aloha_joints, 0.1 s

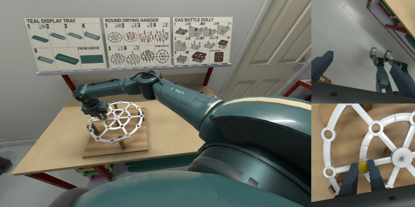R joints 84 4 -101 52 80 -75 82, 605 -50 949, 18 -11 -98, -51 -86 0, 20. L joints -24 116 29 103 113 -87 24, 405 398 1162, 0 0 -100, 0 -100 0, 110. Torso joints 479. Base. Head -37 42. Camera 95 -51 1414, 59 -45 -66, -61 -79 0
[-0.420, 2.020, 0.502, 1.801, 1.977, -1.518, 0.423, 1.00, 1.465, 0.074, -1.761, 0.911, 1.391, -1.316, 1.426, 0.19, 0.479, 0.000, 0.000, 0.000, -0.653, 0.728]

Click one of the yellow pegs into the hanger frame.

[-0.425, 2.025, 0.504, 1.794, 1.981, -1.517, 0.420, 1.00, 1.440, 0.063, -1.765, 0.884, 1.383, -1.293, 1.414, 0.00, 0.478, 0.000, 0.000, 0.000, -0.652, 0.728]
